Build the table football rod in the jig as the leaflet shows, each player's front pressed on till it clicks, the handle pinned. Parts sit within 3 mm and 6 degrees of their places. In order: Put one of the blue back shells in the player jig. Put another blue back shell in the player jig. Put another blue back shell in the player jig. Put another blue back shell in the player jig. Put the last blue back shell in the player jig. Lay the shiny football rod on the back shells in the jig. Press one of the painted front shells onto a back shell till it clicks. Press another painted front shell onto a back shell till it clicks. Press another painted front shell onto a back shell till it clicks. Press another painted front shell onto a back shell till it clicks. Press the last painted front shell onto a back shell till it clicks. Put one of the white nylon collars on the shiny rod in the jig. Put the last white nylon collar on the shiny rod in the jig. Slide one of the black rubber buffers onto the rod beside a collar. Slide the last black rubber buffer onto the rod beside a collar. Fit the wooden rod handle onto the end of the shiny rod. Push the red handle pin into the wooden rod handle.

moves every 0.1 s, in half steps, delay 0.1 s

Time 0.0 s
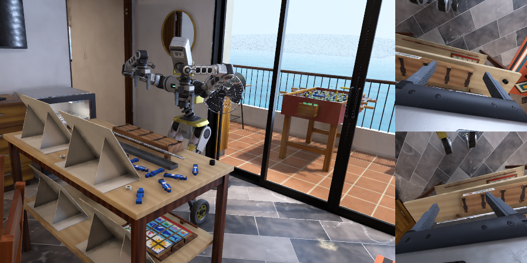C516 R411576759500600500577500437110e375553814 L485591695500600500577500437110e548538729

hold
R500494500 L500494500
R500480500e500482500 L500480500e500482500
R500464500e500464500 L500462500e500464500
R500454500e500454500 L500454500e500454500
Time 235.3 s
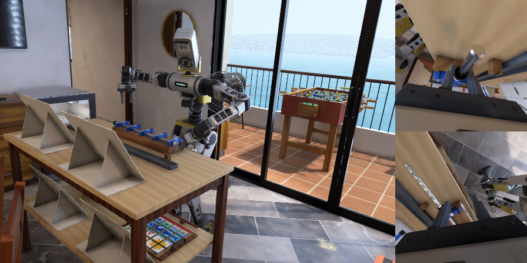C516 R383604765500600500582500558050e381565835 L485635640446571545436500423028e567574660

L473502520
L479502519
L485502511
hold
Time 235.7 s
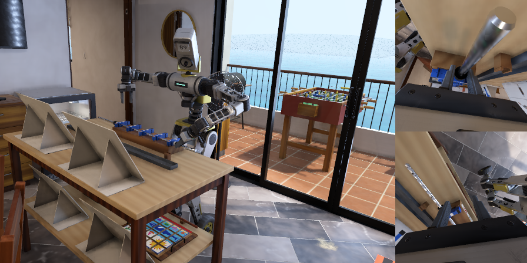C516 R383604765500600500582500558050e381565835 L481635644445571545436500423028e566574660

hold
hold
L498502500500500500523
hold
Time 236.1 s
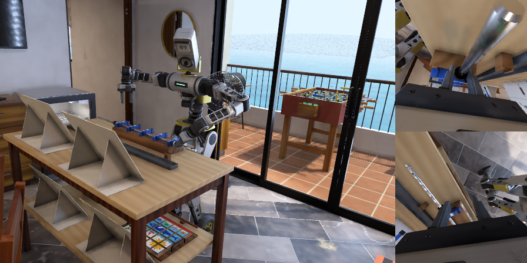C516 R383604765500600500582500558050e381565835 L481635644445571545436500423028e566574660

hold
hold
L504496496
L515482487
L527466476500498498505
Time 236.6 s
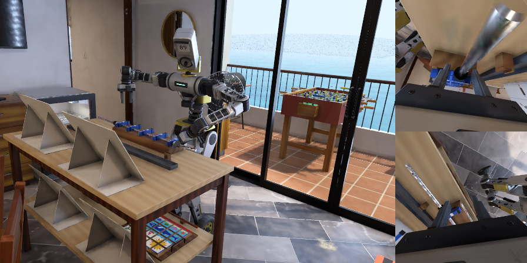C516 R383604765500600500582500558050e381565835 L480635644446571545436500423051e566574660

L544462458501490486500
L557466443502480472500
L566474432500468460500
L570482426499458452500
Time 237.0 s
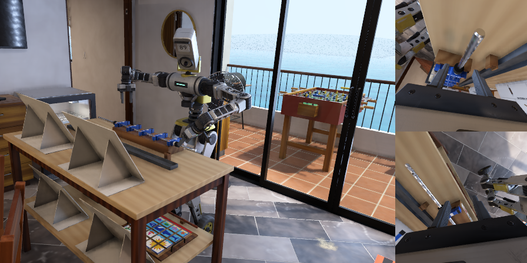C516 R383604765500600500582500558050e381565835 L489628635450576542442507419056e568571661

L573486422495452448500
L573488422493450450500
L573486422491448453500e490482491
L573486422487448455500e487480489
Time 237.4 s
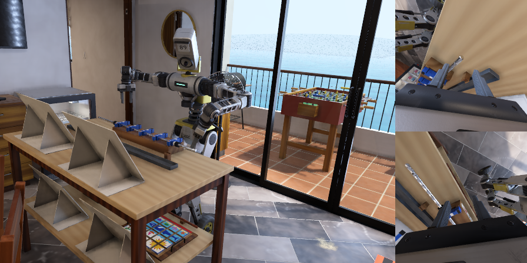C516 R383604765500600500582500558050e381565835 L505624619469592525478519404056e568568660

L573484422482448459500
L568484426482448463500
L555488441484458471500
L538492460487472479500
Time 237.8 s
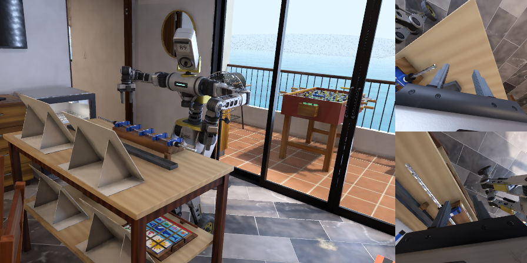C516 R383604765500600500582500558050e381565835 L522620601494600505525507403056e564565658

L519496479493486490500
hold
L500500498
hold
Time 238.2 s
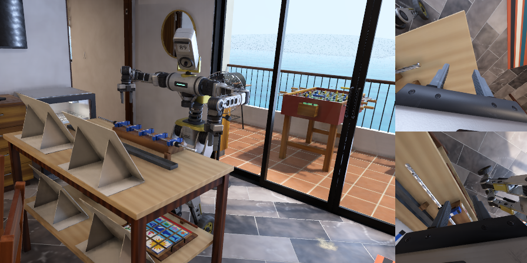C516 R383604765500600500582500558050e380565835 L525619597500600501534500406056e564564658

hold
B499500497
B498500491
B497500484
B496500477
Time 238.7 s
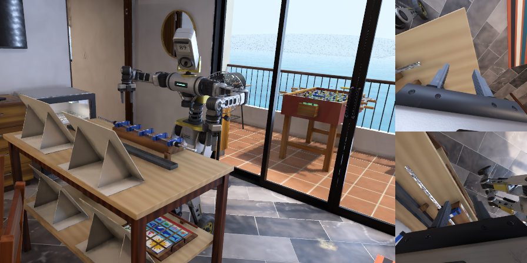C516 R383604767500600500583500556050e381565837 L523619597500600500533500405056e562564657

L498500500 B494500470
R500500502 B492500464
B491500458
L498500500 B490501452
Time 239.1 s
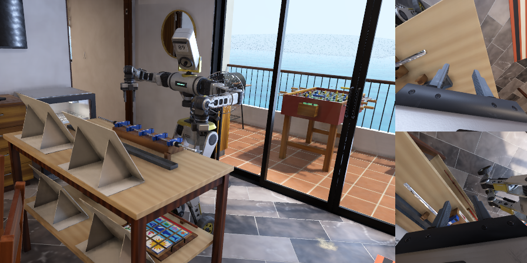C516 R385604780500600500588500548050e389565848 L508619597500600501523500403056e554564654

L498500500 B489501446
B488501441
B488501437
R500500502 B487501433
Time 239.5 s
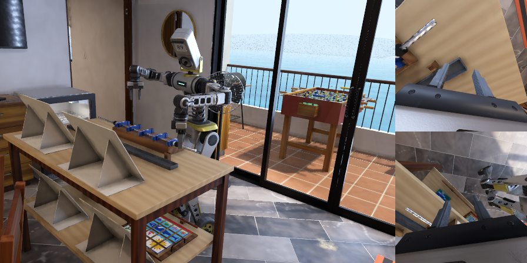C516 R392604801500600500594500533050e406565867 L482619601500600501507501400056e538564649

L498500500 B485501428
B484501424
B484501422
B484501420
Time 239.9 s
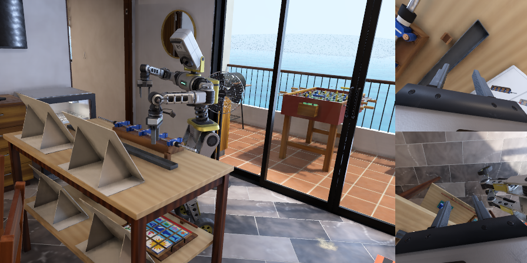C516 R406604827500600500599500512050e434565888 L450619612500600500485501401056e516564647

B484501417
B483501415
B483501415
L500500500 B483502415
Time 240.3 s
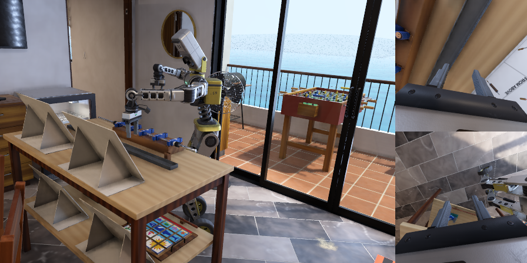C516 R428604852500600500599500487050e470565904 L418619633501600500461501408056e490564650

B483502415
B482501415
B483501416
B484501418
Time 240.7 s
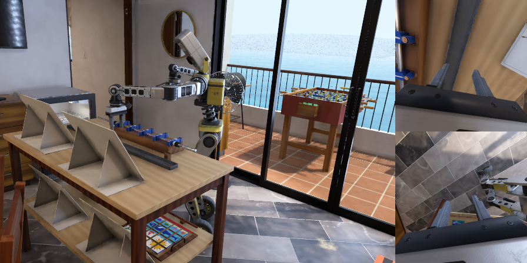C516 R461604873500600500591500459050e521565911 L388619666501600500437501423056e460564663

B484501421
B484501424
B485501427
B486501431
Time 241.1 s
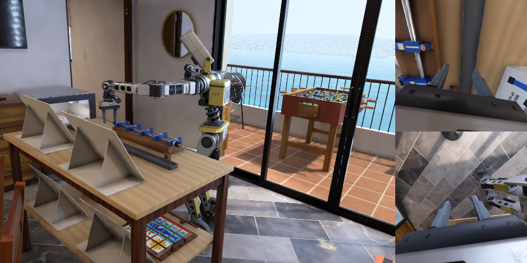C516 R487604882500600500581500442050e549565907 L374619693501600500422501437056e446564675

B487501435
B488501440
B489501445
L500500498 B490500450
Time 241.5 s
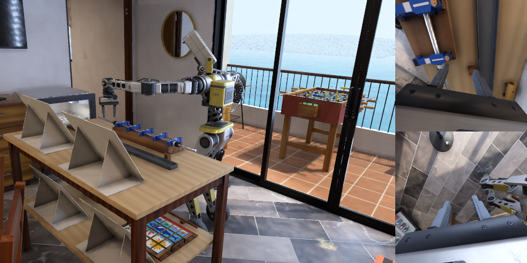C516 R515604885500600500567500426050e585565895 L365619724501600500411500455056e430564694

B491500456
B492500462
R498500500 L500500498 B494500468
B495500475
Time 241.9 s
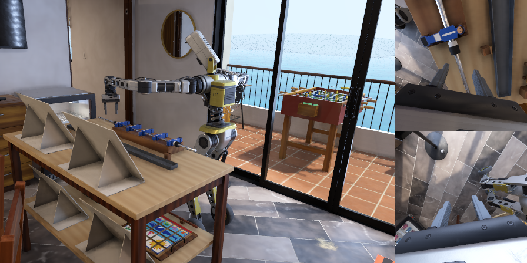C516 R531604884500600500558500418050e601565886 L363619742501600500406500466056e424564704

B496500482
B498500488
L500500498
R498500500 L500502498 B504500502
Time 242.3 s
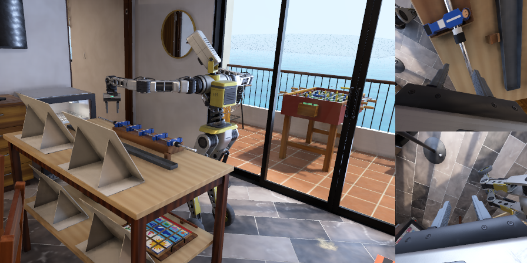C516 R536604884500600500555500416050e606565883 L363619748500600500405500470056e422564707

B511500508
B520501513
B529501518
B537501524
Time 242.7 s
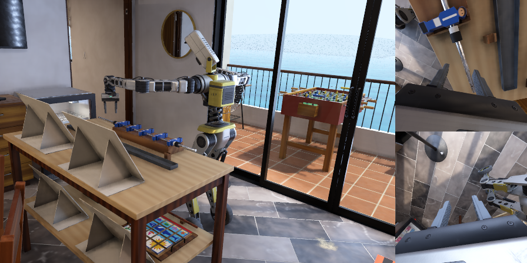C516 R528604887500600500557500418050e601565888 L359619747500600500406500467056e420564708

B544501529
L498500500 B551501534
R496500500 B557502537
B562502540
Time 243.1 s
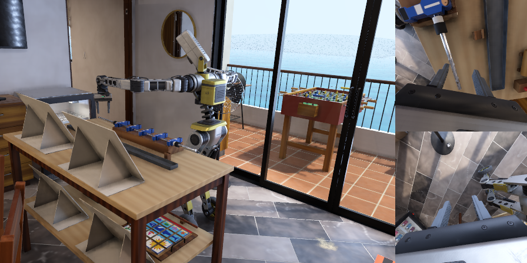C516 R503604899500600500564500423050e576565904 L347619743500600500409500458056e412564710

L500502500 B565503543
B568503545
R500500500 L500500498 B570503546
B571503547
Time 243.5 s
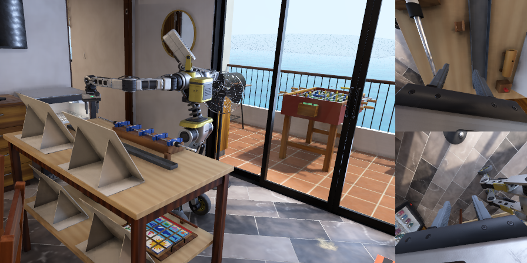C516 R464604911500600500574500432050e537565926 L330619737500600500415500447056e399564712

B571503547
B569503545
B566503543
B562502541
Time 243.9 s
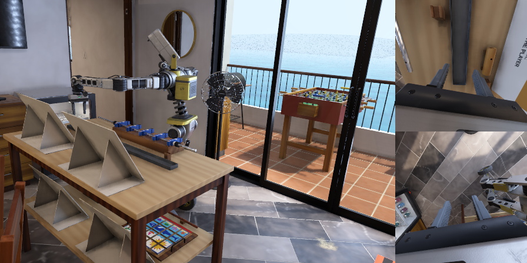C516 R416604919500600500583499444050e481565947 L311619726500600500424500435056e382564712

B558502538
B552502534
B545501530
B538501525
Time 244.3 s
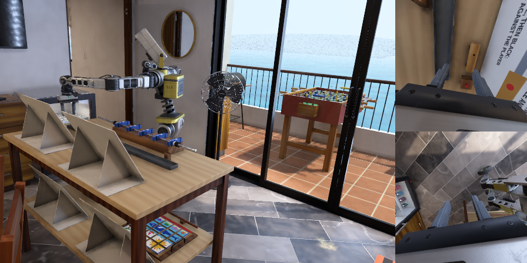C516 R387604920501600500588499453050e452565953 L300619718501600500431501428056e373564711

B530500520
R502500500 L500500502 B522500515
B514500509
hold
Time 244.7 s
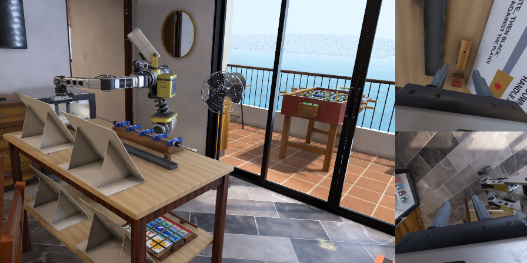C516 R369604920500600500591499458050e429565957 L294619713501600500435501424056e366564710

hold
hold
hold
hold
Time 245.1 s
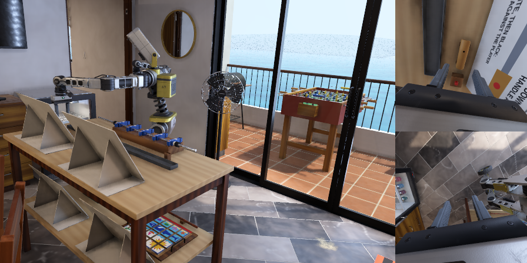C516 R370604920500600500591500458050e429565957 L294619713500600500435500424056e366564710

hold
hold
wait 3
L502522498
L502548496
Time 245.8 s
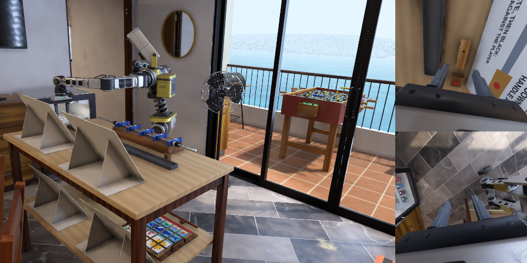C516 R369604920500600500591500458050e429565957 L294619713500600500435500424056e366564710

L502572494500498500500
L502580494
L504576494
L502566496
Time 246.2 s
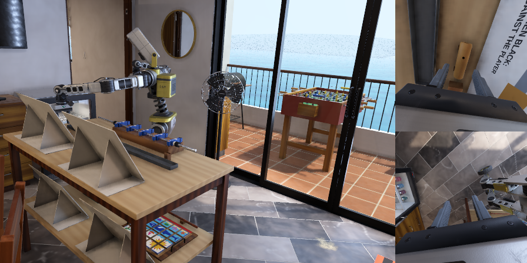C516 R369604920500600500591500458050e429565957 L295635712501600500436501423056e366568710

L500550498
L500536500
L500518500
hold
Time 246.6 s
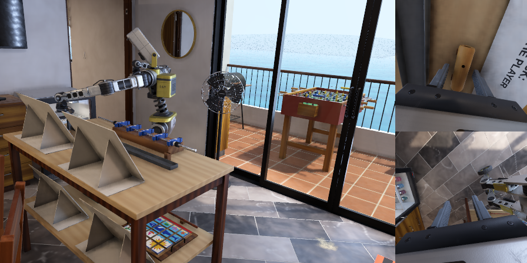C516 R369604920500600500591500458050e429565957 L295645711501600500436501423056e365572711

L500500500
L500500500500500502460
L500500500500500500460
L500500500500500500465
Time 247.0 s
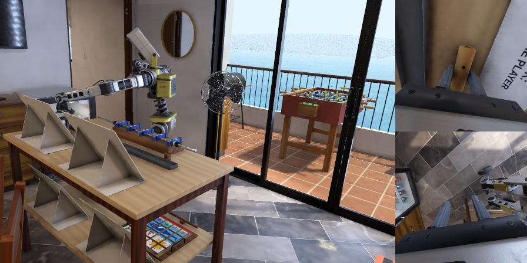C516 R369604920500600500591500458050e429565957 L295645711500600500436500423030e365572711

hold
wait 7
L502498500
hold
hold
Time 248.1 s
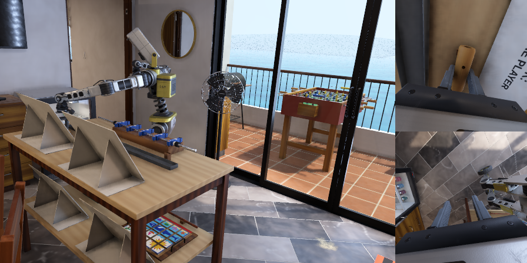C516 R369604920500600500591500458050e429565957 L295645712500600500436500423030e365572711

hold
L500478502
L503456510
L516454537
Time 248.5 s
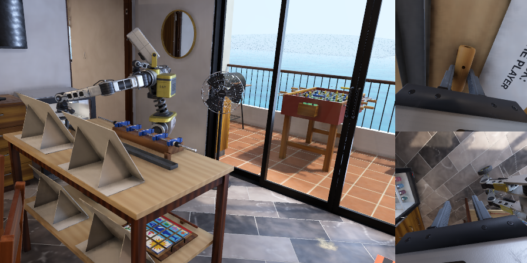C516 R369604920500600500591500458050e429565957 L295642712500600500436500423030e366570710

L530464568
L541474586e521484485
L545482595
L547486597
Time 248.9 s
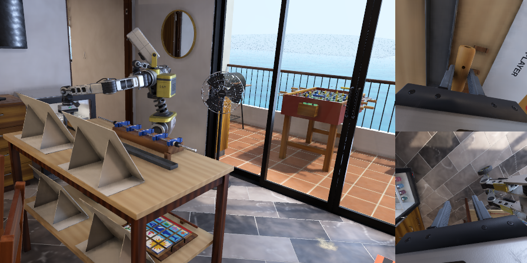C516 R369604920500600500591500458050e429565957 L302634727499600500436499423030e371567707

L546488599
L544488599
L544488599
L545488593
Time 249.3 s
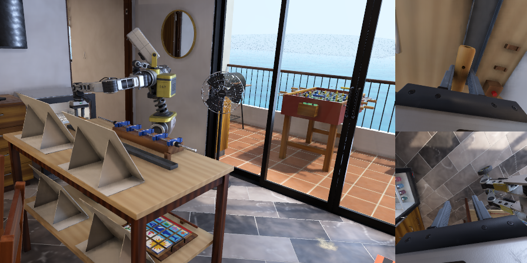C516 R369604920500600500591500458050e429565957 L312632748499600500436499423030e371567707

L539488584
L528492564
L520494543e481494511
L511498521
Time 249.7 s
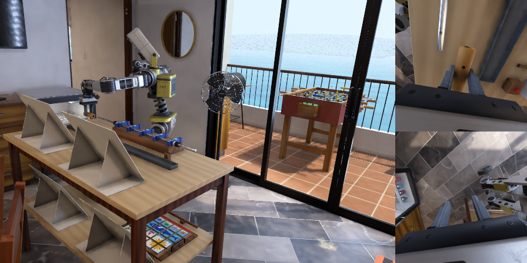C516 R369604920500600500591500458050e429565957 L319630763500600500436500423030e367568709

hold
hold
hold
hold
L487508521
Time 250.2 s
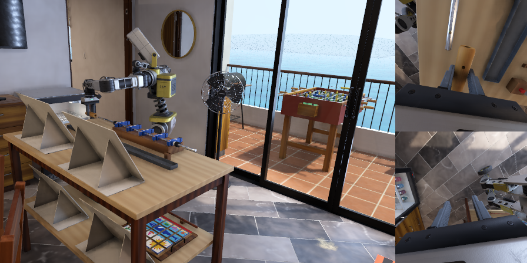C516 R369604920500600500591500458050e429565957 L320629765500600500436500423030e366567710

L478518543
L489522553
L509520551
L522514531
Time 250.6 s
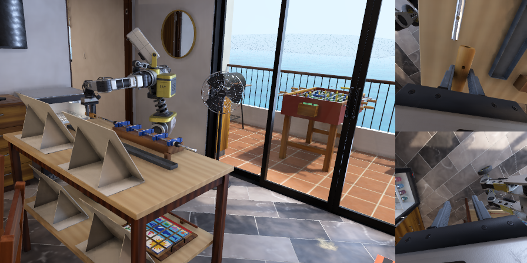C516 R369604920500600500591500458050e429565957 L317632772500600500436500423030e360569715

L524506507500500500500
L520502493
L517500489
L515500487
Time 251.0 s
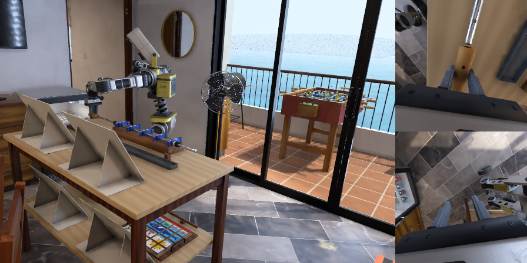C516 R369604920500600500591500458050e429565957 L322634776500600500436500423030e359569715

L513500487
L510498493
L504498498
hold
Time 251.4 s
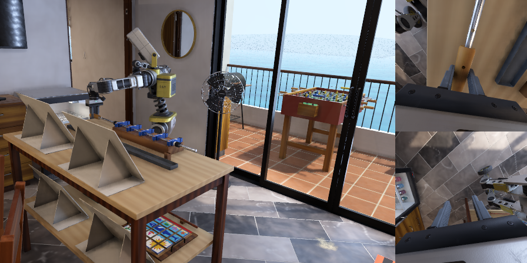C516 R369604920500600500591500458050e429565957 L325635774500600500436500423030e362569713

hold
L515498487
L527498476
L536498470
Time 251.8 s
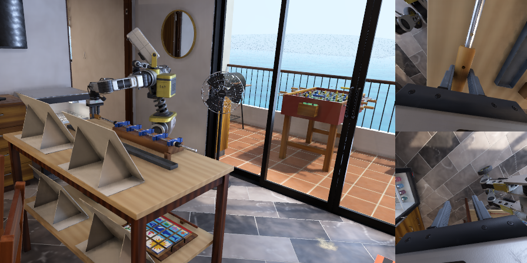C516 R369604920500600500591500458050e429565957 L326635772500600500436500423030e363569712

L534496472
L531498476498500498500
L527498480
L523498481
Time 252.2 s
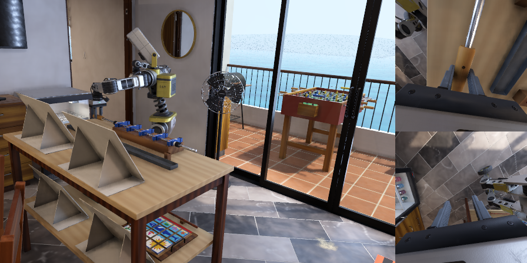C516 R369604920500600500591500458050e429565957 L333634766500600500436500423030e371568707

L521498483
L513498491
hold
L502498498498500498500
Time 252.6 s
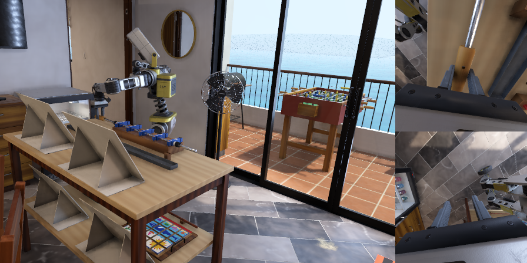C516 R369604920500600500591500458050e429565957 L336634764500600500436500423030e376568705

hold
L502500498500500500522
hold
L500500500
hold
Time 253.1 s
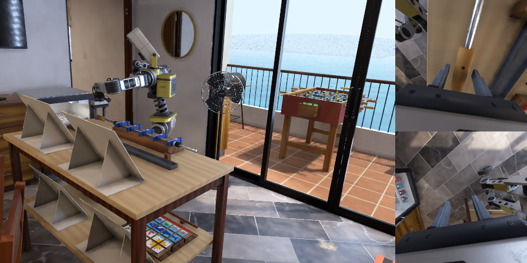C516 R369604920500600500591500458050e429565957 L337634763500600500436500423052e377568704

L498498502
L500480500
L500464498
L500460500
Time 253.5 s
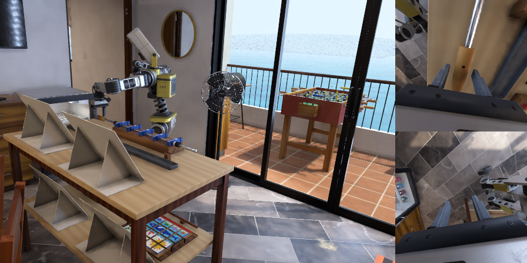C516 R369604920500600500591500458050e429565957 L337633764500600500436500423052e377568704

L500468500
L500482500
hold
hold
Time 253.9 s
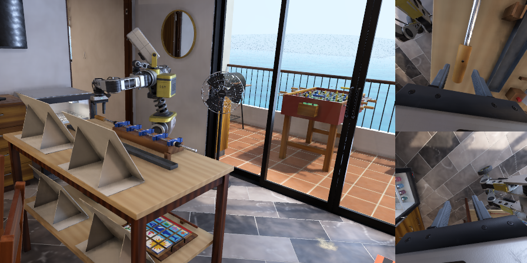C516 R369604920500600500591500458050e429565957 L337626763500600500436500423052e377566704

hold
L477498489500500500488
L453498475
L428498462
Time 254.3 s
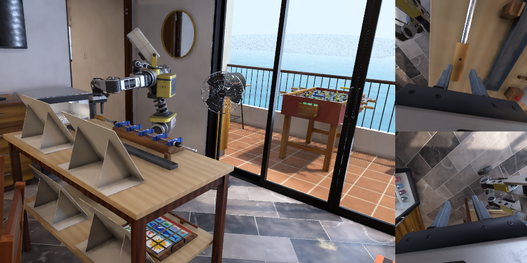C516 R369604920500600500591500458050e429565957 L333626762500600500436500423040e377566704

L411498453
L401496446e465496516
L399496444e459492520
L397496444
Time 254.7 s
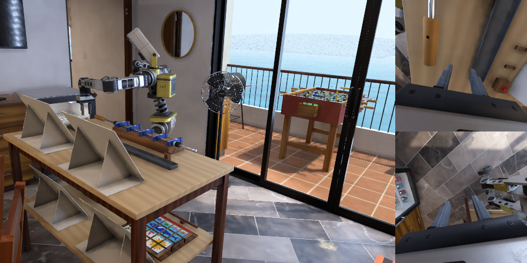C516 R369604920500600500591500458050e429565957 L311625750500600500436500423040e370566708

L397496446
L397498446
L399498446
L403496448
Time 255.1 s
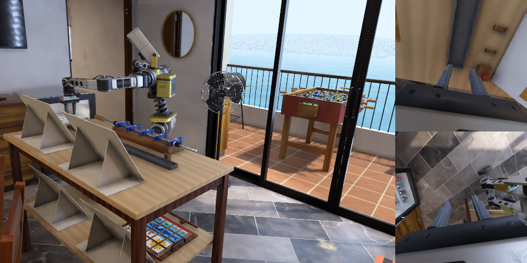C516 R369604920500600500591500458050e429565957 L292624740501600500436501423040e361566713

L411496451
L430498462
L451500475
L475500487
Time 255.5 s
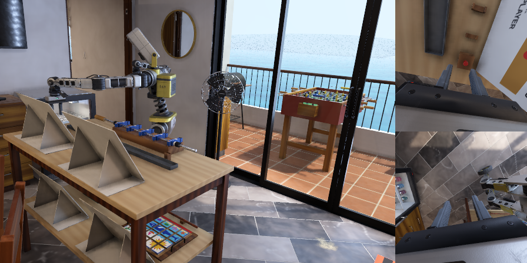C516 R369604920500600500591500458050e429565957 L275624731501600501436501423040e348567726

L490500495
hold
hold
hold
L500518498
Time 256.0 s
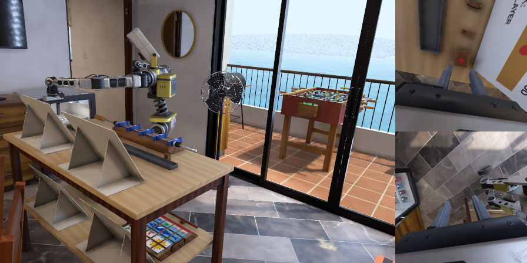C516 R369604920500600500591500458050e429565957 L273624730500600500436500423040e345567730

L500538496
L500554496
L500560498
L500552500
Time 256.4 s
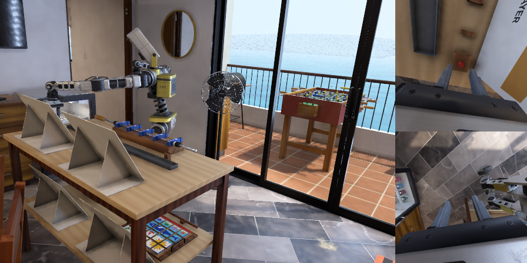C516 R369604920500600500591500458050e429565957 L273632729500600500436500423040e345570730

L500538500
L500520500
hold
hold
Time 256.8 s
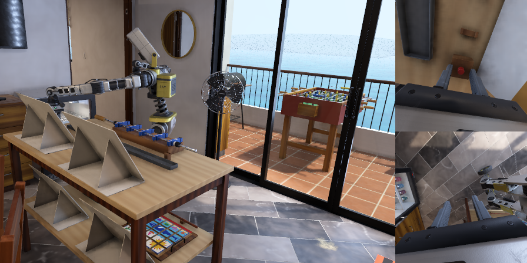C516 R369604920500600500591500458050e429565957 L273639729500600500436500423040e345574731

L500500500500500500460
hold
hold
hold
hold
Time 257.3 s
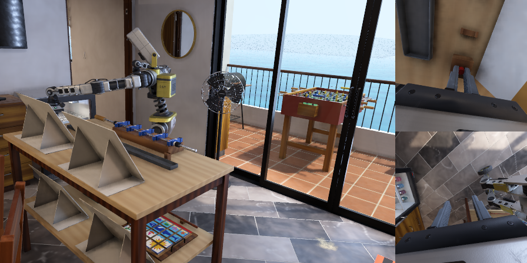C516 R369604920500600500591500458050e429565957 L273639729500600500436500423013e345574731

hold
L500476500
L502454502e505472488
L511442513
L526444528500504500500
